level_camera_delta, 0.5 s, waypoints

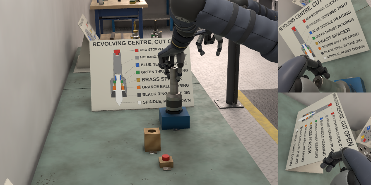R 278 391 1725, 0 100 0, -92 0 38, 47, tips 15 16 124, 24 78 126, 6 78 125, -10 40 66, -21 39 59. L 115 423 1495, 0 100 -1, 46 -1 -89, 31, tips 15 -23 125, 24 -70 126, 6 -70 125, -10 -40 65, -22 -38 59. Base. Camera 609, -1 31 95, 100 3 0

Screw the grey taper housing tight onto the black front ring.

R499500500500500500499t500500500i500500500m500500500r500500500l500500500 L499500501501383500501t500500500i500500500m500501500r500499501l500500500 B500500500
